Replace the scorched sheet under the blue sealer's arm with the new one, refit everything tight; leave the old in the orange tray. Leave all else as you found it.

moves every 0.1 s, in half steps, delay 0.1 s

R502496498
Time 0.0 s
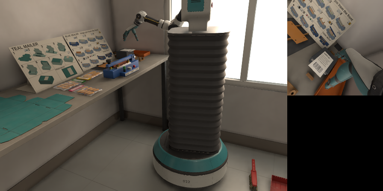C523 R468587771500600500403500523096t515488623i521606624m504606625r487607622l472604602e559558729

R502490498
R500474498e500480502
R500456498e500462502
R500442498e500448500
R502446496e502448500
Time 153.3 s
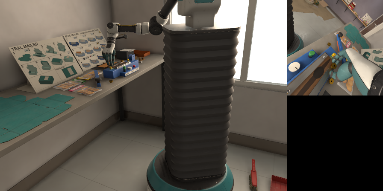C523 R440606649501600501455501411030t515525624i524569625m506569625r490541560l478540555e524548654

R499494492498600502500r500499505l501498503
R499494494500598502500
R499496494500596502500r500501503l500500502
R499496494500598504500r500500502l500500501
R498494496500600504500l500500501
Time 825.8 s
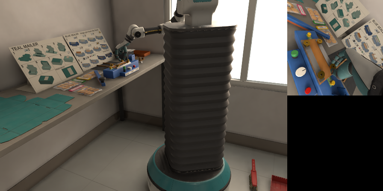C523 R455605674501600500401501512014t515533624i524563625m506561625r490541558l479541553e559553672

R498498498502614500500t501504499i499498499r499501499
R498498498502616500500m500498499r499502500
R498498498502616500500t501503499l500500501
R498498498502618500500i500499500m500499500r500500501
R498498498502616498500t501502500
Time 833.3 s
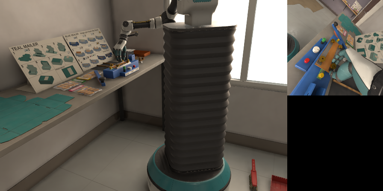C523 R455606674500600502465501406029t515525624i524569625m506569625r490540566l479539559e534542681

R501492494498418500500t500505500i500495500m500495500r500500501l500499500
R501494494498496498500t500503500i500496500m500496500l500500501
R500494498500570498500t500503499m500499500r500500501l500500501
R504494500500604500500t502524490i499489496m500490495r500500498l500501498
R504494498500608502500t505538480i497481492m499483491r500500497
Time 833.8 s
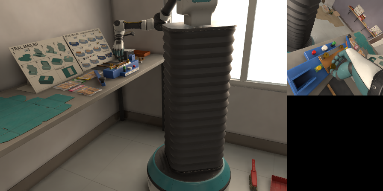C523 R454606674500600502477502403017t515532624i524565626m506563625r490540566l479539560e536542682

R502496496498600502500t505532484m499485492l501500497
R501496494498592502500t506529487m499485493r500500497l501500497
R501500494500586500500t505521490i498484494m501488495r500500497
R500500496500584500500t504518492i499487496m501491496l500500498
R500500496498582502500t503514495i499492498m501494498r500500497l500500498
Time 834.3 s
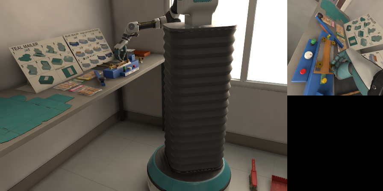C523 R454605674501600501413501450003t514540621i523558623m505559623r491540562l479540555e554541686

R502502496500586502500t503509497i499498500m500497499l500500498
R502502496500592500500t502504499i500500501m500499500r499500497l500501498
R502504496500598500500t502499500i500502501m500502500r499501497l500501498
R500504496500606498500t501497501i501503501l500501498
R500504496500612498500t501495502i500504501m500503501l500501499
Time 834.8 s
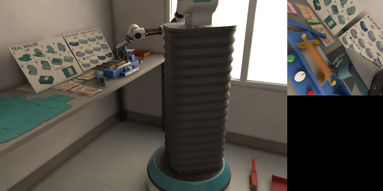C523 R455604674500600500403500525004t514540622i523558624m506560624r490541558l479541552e559555669

R498504498500616498500t501495502r500501500
R498504498502618498500t502498501r500501501l500500501
R500506498502618498500
R500506496500616498500t502499500
R498506496500616498500t502496501i500501500m500501500r500500502l501500502
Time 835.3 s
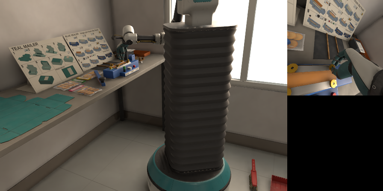C523 R455604674499600499467500594010t514537622i523562625m506562625r490542558l478541553e542563644

R498506498500600496500t501492502i501503501m500503501r500497504l501497503
R498504498502560496500t502491502i501503501r500499506l500499504
Rt502490502r500499505l500500504
R503506494500504498500t503490502i500501500l500500503
Rt504489503r500500502l501499502
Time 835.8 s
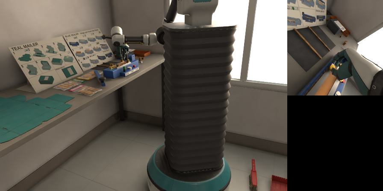C523 R455604674500600500522500597015t513534622i524565626m506565625r490540564l478540557e529561640

R501506494t504488503r500500502l500500501
Rt504487503l500500501
Rt504486503
Rt503485503
Rt503485503
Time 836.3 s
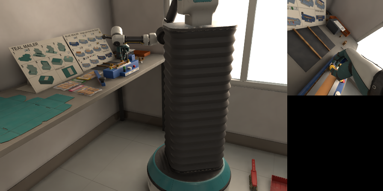C523 R455605674500600500522500597023t516527625i524565625m506565626r490540566l478539559e529561639

Rt499498500i500502500m500503500
R500496498500468500500t498503499i500504500m500504500
R502496498500426500500t497505499
R504496498500396500500
R504496498500386502500t499502499
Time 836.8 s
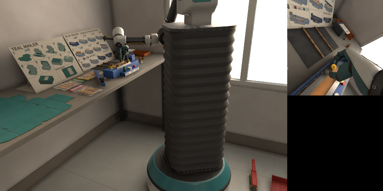C523 R455606674501600500491500600031t515523625i524569625m506569626r490540566l478539559e540563643

R502496498500384502500
R500496498500384500500
R498496498500384500500
R498496498498386502500
R500496498498390502500
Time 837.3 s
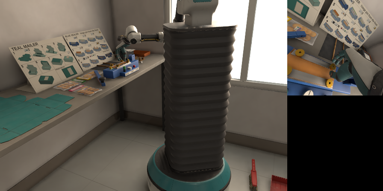C523 R455606674501600501412501547030t515524624i524569625m506569626r490540566l478539559e558557666

R500494498498396502500
R500494496498404502500
R500496498498412500500
R500498498500416500500
R498496500500416500500
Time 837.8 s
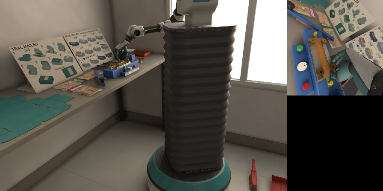C523 R455606674501600501406501466030t515524624i524569625m506569626r490540566l478539559e555542685

R498494500498416500500
R498494498498414500500
R498494498498408500500
R498494496498400500500i500499500m500498500
R498494496498394498500t500504500i500495500m500496500
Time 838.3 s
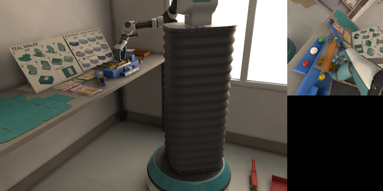C523 R455606674499600502454501411030t515524624i524569625m506569626r490540566l478539559e538541683

R498496496498388498500m500495500
R501494494498440498500t500504500i500495500m500495500
R501494494498522498500t500504500i500499500m500499500
R506494501502586498500
R506494501500608500500t500504499i500497499m500497499r500500499
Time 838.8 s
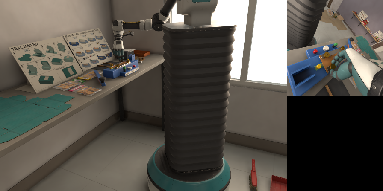C523 R454606673500600501490501401020t515529624i524565626m506564626r490540566l478539559e532542679

R504494498500606500500t501514496i499490498m500491497r500500497l501500498
R500496496498598502500t502523491i498485495m500486494
R498496496500590502500m500485494r500500497l501501497
R498496498500586502500t502519493i498489496r500500497
R498496498500582502500t502515495i498491497m499487495r500500497l501500498
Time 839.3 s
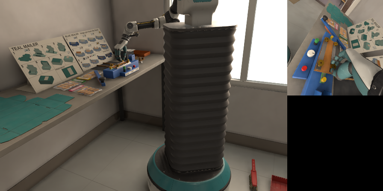C523 R455605673501600501419501442013t515534623i524561625m507563626r490540563l479540557e552540686

R500498498500582502500t502513496i498493498m499490496r500500497l500500498
R500500498500588500500t501510497i499494498m499491496r500500497l500500498
R502504498500594500500t501503499i500499500m500495498l500500498
R502504498500600500500t501500500i500500501m500497499r500501497l500501498
R502504498500608498500t501498501i500501501m500498499l500501498
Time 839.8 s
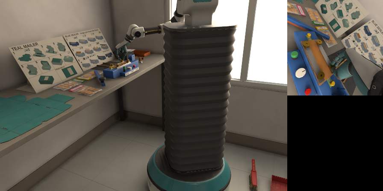C523 R455604673500600500401500513006t515538622i523557624m507560625r490540559l479540554e559553672

R502504498500616498500t501497501i500502500r500501499
R502506498502618496500t501496501i500503500m500499499r500501501l500500501
R502506498502616496500t500495501i500504501r500501502
R500506498500616496500t500496501m500502500r500500502
R500506496500616498500i500502501m500502501r500500502l500500502
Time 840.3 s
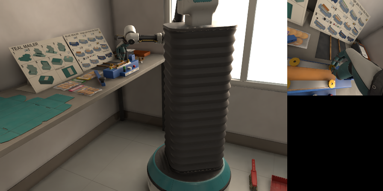C523 R455604674499600500455500589008t514536622i523560625m507559624r490541559l478541553e545563647

R499506494500614498500t502496502i500502500m500503501r500500503l500500503
R499506494500562498500t503490502i500508500m500508501r500500504l501499505
R499506494500476496500t504488502i500508500m500508500
R500506496498412496500t505487502m500507500l501499503
R503506494498388498500t505486502r500500502
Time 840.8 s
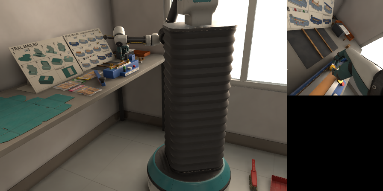C523 R455604674500600500493500600019t513533622i523568625m507568625r490541564l479540558e539563643

R504502496500384500500t503489502
R502498496500382500500t500498500
R500498496500382500500t499502500r500499501
R500498496500382500500t499504499
R500496496498388500500t499503500
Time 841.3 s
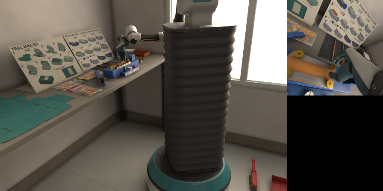C523 R455605674501600501413500549032t516522624i523569625m507570625r490541565l479539559e558557665

R500496496498396500500
R500496496498402500500
R500498498498410500500
R500498498498414500500
R498496498498416500500
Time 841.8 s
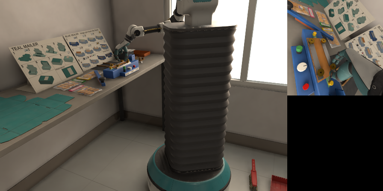C523 R455605674501600501403501474030t515524624i523569625m507570625r490540566l479539559e557544683

R498496498498414500500
R498494498498414500500
R498494496498408502500
R500494496498400500500
R500494496498392500500t500505500i500496500m500496500
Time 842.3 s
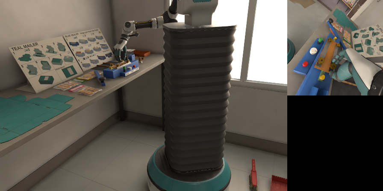C523 R455606674500600501452501412030t515524624i523569625m507570625r490540566l479539559e539541683

R499494494498388500500
Rt500505500m500496500
R501494494498514498500t500504500i500496500m500495500
R504496498500580498500t500505499i500498500m500498500
R506494499500608500500t502519494i499491498m499491497r500500498l500500498
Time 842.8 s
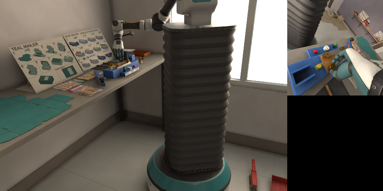C523 R454606674500600501491501400019t515530624i523564625m507564625r490540566l479539559e531542679

R504494498500608502500t503530488i498485495m499487494r500500497
R500496496498598502500t503525490i498486495l500500497
R498496496498590502500t504520492r500500497
R496496496500586502500t505517494i498489497m500489496r500500497l501501498
R496496496500582502500t505513495i498491497m500491496l501501498
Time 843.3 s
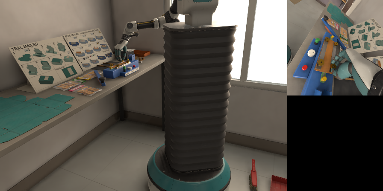C523 R455605674501600501419501441012t513536623i524562625m506563625r491540562l479539556e552540686

R496496498500582502500t505510497i498493498m500493497r500500497l501501498
R498496498500588502500t506507498i498495498m500495498l500500498
R500500498500592500500t506503500i499497499m500499500r499500497l500500498
R502504496500600500500t502501500i500501500r499501498
R500506496500608498500t502502500l500501498
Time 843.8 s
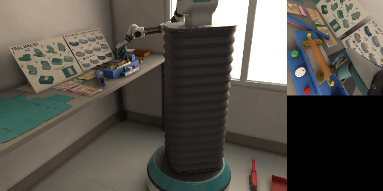C523 R455604674500600500401500511006t514538622i523558624m506560624r490540558l479540553e559552673

R500506496500614498500t501501500
R500506498500616498500t502500500i500502501r500502499l500501499
R498506498500618498500t503498501m500501501r500502500l500500501
R498506496500618496500t504497501i501502501r500501501
R499506494500616496500i501502501m500502501
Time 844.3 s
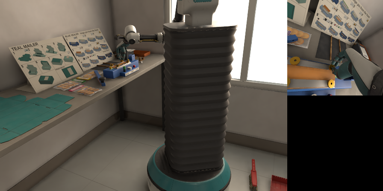C523 R455604674499600499453500588007t511537622i523559624m506560624r490542557l478541552e545563647

R499506494500616496500t504494502i501503501m500503501r500500502l501498503
R497504494500592498500t505491502i500505501m500504501r500498507l500499503
R497504494500550498500t506490502m500504500l500499506
Rt506490502i500503500r500500504l500499504
Rt505491502r500500502l501499503
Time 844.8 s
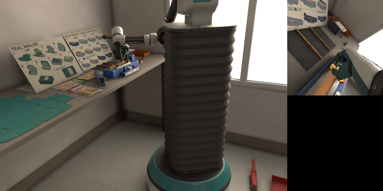C523 R455605674499600500522500598018t513531623i524565625m506565625r490540564l478540557e530561639

R502500496500502498500r500500502
Rt500500501
Rt499502500
R502496498
Rt499502499
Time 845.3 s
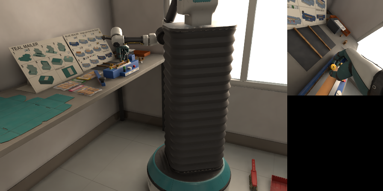C523 R455605674500600500523500597023t516527625i524565625m506566625r490540566l479539559e529561639

R502498500500476500500t499497499i500504500m500504500
R502498498500434500500t499497500
R502498498500400500500
R502496498500388500500
R502496498500384500500
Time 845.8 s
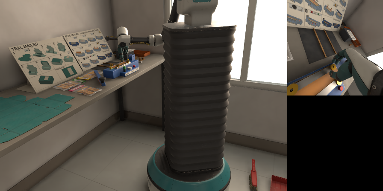C523 R455606674501600500466501594030t515524625i524569625m506570625r490540566l479539559e544564645

R502496498500384502500
R500496498500384502500
R500496498498384502500
R498496498498388500500
R500496498498396500500
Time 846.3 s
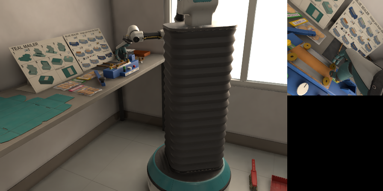C523 R455606674501600501403501523030t515524625i524569625m506570625r490540566l479539559e559554670

R498496498498404502500
R498494498498410502500
R498496498498416500500
R500496498500416500500
R500496498498416500500
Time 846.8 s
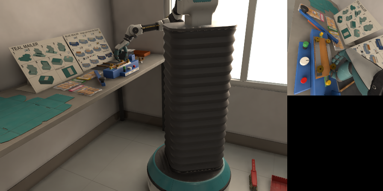C523 R455606673501600501414501449030t515524625i524569625m506570625r490540566l479539559e553541686

R498494500498416500500
R498494498498410500500
R498494496498402500500
R498494496498394500500t500504500i500496500m500496500
R498496496498390498500
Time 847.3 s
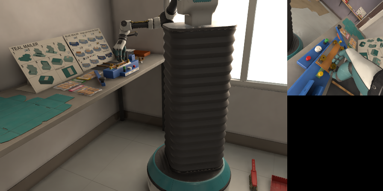C523 R455606674499600501477501403029t515525625i524569625m506569625r490540566l479539559e534542680

R501496494498426498500t500506500i500496500m500496500
R503494494500506498500i500496500m500495500
R504496500502576498500t501510497i499496499m500496499r500500499
R506496501500608500500t502523492i498490497m499490496r500500497l500501498
R504496498498610500500t502521492m499493496l501500497
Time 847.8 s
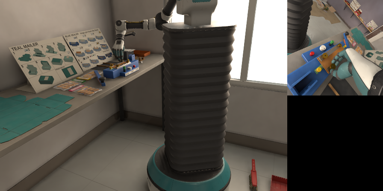C523 R455606674500600502466501406015t514533623i523564625m506562624r490540565l479539559e536542682

R502494496498600500500t504520493i499488496m499491496r500500497l501500497
R500494496500590502500t507519493m500489495r500500497l501500498
R498496496500586502500t510518494r500500497l500500498
R501498494500584502500t507515494i497491497m500493497r500500497l500500498
R502502496498586500500t506508497i498496499m500496499r500500497l500500498
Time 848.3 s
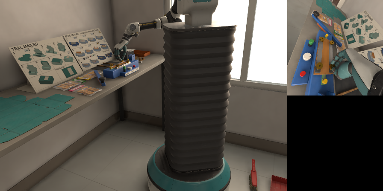C523 R455605674500600501410501456004t511540621i524558623m506559623r490540561l479539555e554541686

R502504496500590500500t505505499i499500501m500498500l500501498
R500504498500594500500t506502500i500501501m500499500r500501497l500501498
R500504498500600500500t506500501i500502501m500500499
R500504498500608500500t506498501i500503501m500501500l500501499
R500504498502616498500t504497501i500504501r499502499
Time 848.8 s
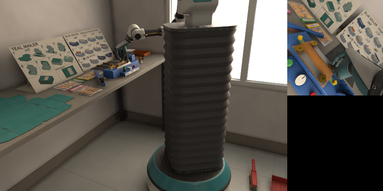C523 R455604673500600499406500535005t513539622i523558624m506561623r490541557l479540552e558555668

R500506500502618498500t502495501m500502501r499501501l500501501
R500506498502618498500i500504501m500502501r500500502l500500502
R498504498500616498500t502499501i500501500m500501500
R498504496500616498500t503499501r500500502
R497504494500618498500t503494502i500502500m500502500r500500502l501499502
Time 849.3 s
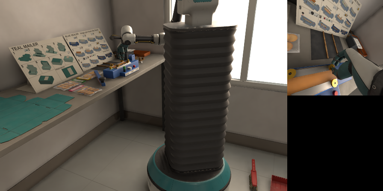C523 R455604674500600499478501598010t511538622i523562625m506563624r490541559l478541554e541563644

R497504494502598498500t504489502i500506501m500506501r500499505l501499504
R494502495502556500500t505486503i500507501m500507501r500500504l500500503
Rt505486503r500501503l500500503
Rt506485502m500502500r500500502
Rt502494500
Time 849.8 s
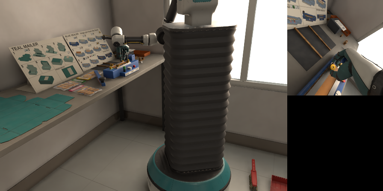C523 R455605674500600499522501598031t515524625i523569626m506570625r490542564l479540558e529561639

R502494496t500497500i500503500m500503500l500500501
R501480494500498500500t499497500i500506500m500506500r500499501l500499501
R499466492500494500500
R493468485500486500500
R488480475500476500500
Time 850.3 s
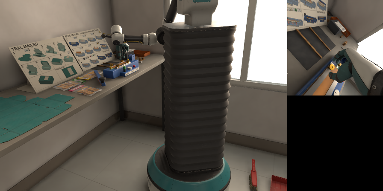C523 R454601672500600499518501598041t515519625i523575626m506575625r490540566l478539559e529561639

R482490460500462500500
R477494448502452500500
R472496435502438500500
R465498424500426500500
R461498418500420500500
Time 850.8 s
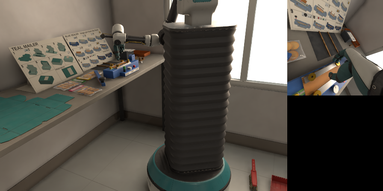C523 R447600659501600500472500596042t515519624i523575626m506575625r490540566l478539559e534564630

R460498416500418502500
R462498416498418502500
R461498418498418502500
R459498418500418502500
R459498418500418502500
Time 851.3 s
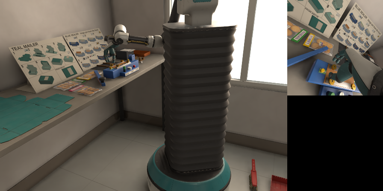C523 R437600639501600500416500554042t515518624i523575626m506575625r490540566l478539559e537564622

R459496418498418500500
R461496420498420500500
R465496426498426502500
R468496435498436502500
R473498445498446500500
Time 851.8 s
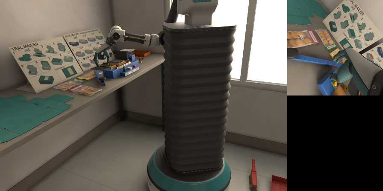C523 R427600620500600501400500492042t515518624i523575626m506575625r490540566l478539559e530562619

R478504456498456500500
R487522467498468500500
R492536475500478500500
R497540486500488500500
R499532494500494502500
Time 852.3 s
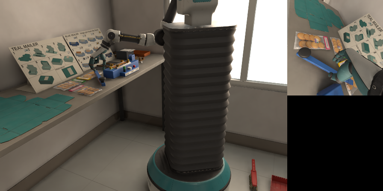C523 R423606613501600501406501467042t515518624i523575626m506575625r490540566l478539559e524560618

R502518498
hold
R502498498
hold
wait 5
R502514498
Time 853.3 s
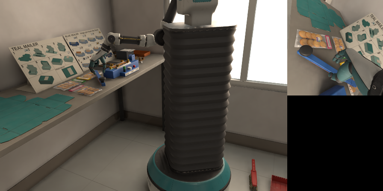C523 R423609612500600501406500466042t515518624i523575626m506575625r490540566l478539559e525560619

R502530500
R502538500
R500534500500502500500
R500526498
R502518498
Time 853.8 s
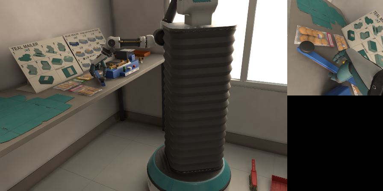C523 R423617613500600500406501466042t515518624i523575626m506575625r490540566l478539559e524560619

hold
hold
hold
Rt500507500i500495500m500495500
hold
Ri500494500m500495500
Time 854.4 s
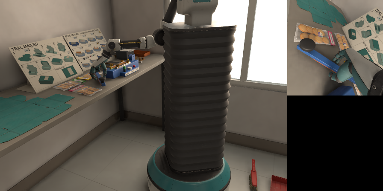C523 R423619613500600500406500467037t515521625i523573626m506573625r490540566l478539559e524560619

Rt500505500i500494500m500495500
Rt499504500i500494500m500495500
Rt499504500i500494500m500495500
Rt500504500i500494500m500495500
Rt500504500i500499500m500495500
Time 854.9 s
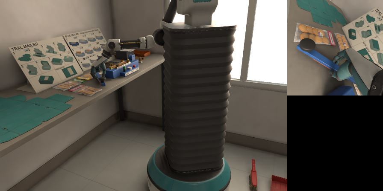C523 R423619613500600500406500467021t515529625i523565626m506566625r490540566l478539559e524560619

R502498498t500500499m500495500
Rt500504499i500496499m500499499
Rt501509497i499492498m500497498r500500498l501501499
Rt501515496i499491498m500495497r500500497l501500497
R502496498t502515496m500494498
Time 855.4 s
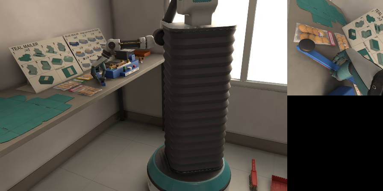C523 R423619613500600500406500467018t515530624i524563626m506563625r490540565l479539559e524560619

R502492498m500494498r500500497l501500497
R502484498i499491497r500500497
R502476498l501500498
R502464498r500500497l500500498
R502452498
